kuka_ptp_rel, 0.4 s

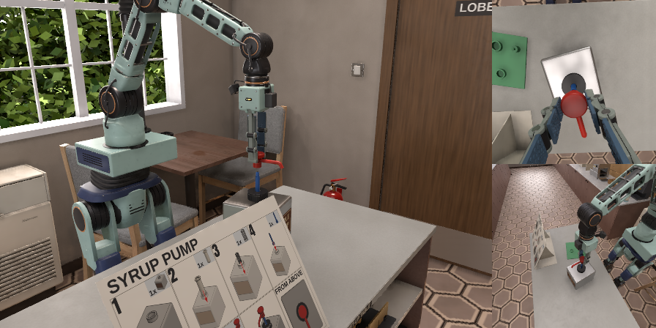R joints -4 26 5 92 -3 62 -2, 538 75 285, 0 0 -100, -22 97 0, 37. Torso joints 455. Camera 1215 -774 598, -62 73 -30, 77 64 -1

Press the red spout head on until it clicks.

PTP_REL {A1 0.00, A2 0.14, A3 -0.01, A4 0.30, A5 -0.02, A6 -0.44, A7 0.02}
GRIP(27.8)
